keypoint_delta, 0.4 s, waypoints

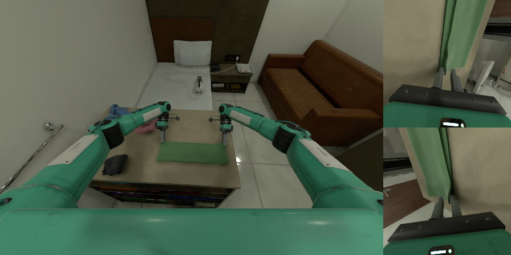R 203 676 435, -4 70 -72, 4 72 70, 18. L -184 676 457, -4 69 -72, -4 -72 -69, 18. Base. Head 0 50. Camera 1505, 0 77 64, 100 0 0

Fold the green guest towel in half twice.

R500494519500498498500506506 L500494519500498498500506506 B500500500 E500499
